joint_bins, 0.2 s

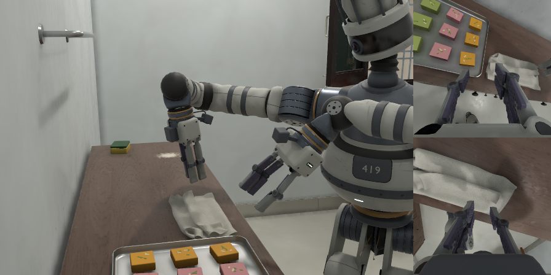R joints 133 87 76 111 -74 -107 52, 282 -398 898, -14 11 -98, -42 -90 -4, 31. L joints 109 12 94 107 -112 -59 -107, 396 -153 922, 34 -59 -73, -56 -76 34, 51. Torso joints 417. Camera 1150 228 1238, -81 -54 -23, -55 83 -1

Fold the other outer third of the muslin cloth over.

127 126 126 137 125 132 109 67 128 128 128 128 128 128 128 108 128
